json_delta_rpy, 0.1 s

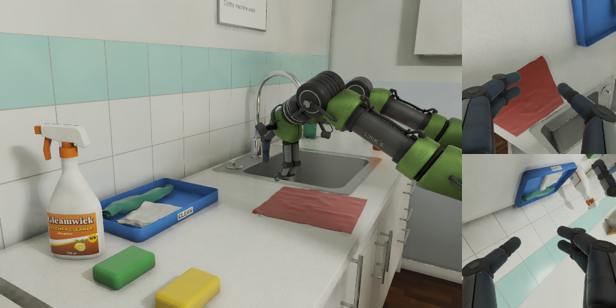R 790 -52 208, 70 64 -32, -48 75 46, 53, tips 0 -36 146, 12 34 147, -12 35 147. L 713 130 143, 32 -17 -93, 83 -42 36, 53, tips 0 36 145, 12 -34 147, -12 -34 147. Base. Camera 331 908 381, 53 -81 -24, -84 -55 1

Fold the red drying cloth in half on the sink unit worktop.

{"right": {"position": {"x": 0.5, "y": -7.6, "z": 7.2}, "rotation": {"roll": 7.4, "pitch": 0.8, "yaw": -4.1}, "grip": 0.43}, "left": {"position": {"x": -6.0, "y": 2.4, "z": -0.3}, "rotation": {"roll": -0.1, "pitch": -0.2, "yaw": -0.3}}}
